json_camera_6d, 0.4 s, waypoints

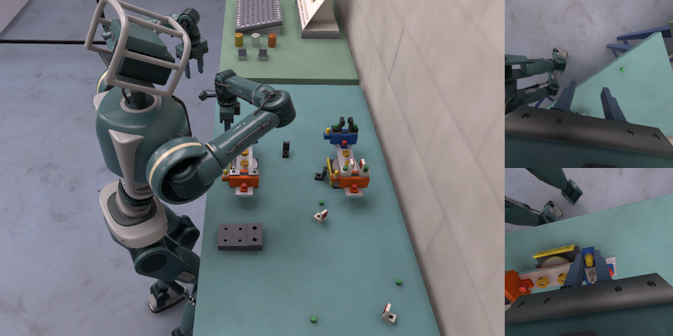R -89 -138 1544, -2 71 70, -1 -70 71, 21. L -218 -360 1607, -1 71 70, 76 -45 47, 47. Base. Camera 1110, 2 -71 -70
{"right": {"position": [-0.089, -0.138, 1.544], "rotation": [-1.000, -0.006, -0.026, -0.014, -0.704, 0.711], "gripper": 0.021}, "left": {"position": [-0.218, -0.360, 1.607], "rotation": [-0.651, -0.537, 0.537, 0.759, -0.452, 0.468], "gripper": 0.047}, "base": [0.000, 0.000, 0.000]}

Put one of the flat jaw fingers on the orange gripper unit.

{"right": {"position": [-0.088, -0.151, 1.531], "rotation": [-1.000, -0.007, -0.028, -0.015, -0.704, 0.710], "gripper": 0.046}, "left": {"position": [-0.218, -0.360, 1.607], "rotation": [-0.690, -0.513, 0.511, 0.724, -0.480, 0.495], "gripper": 0.047}, "base": [0.000, 0.000, 0.000]}
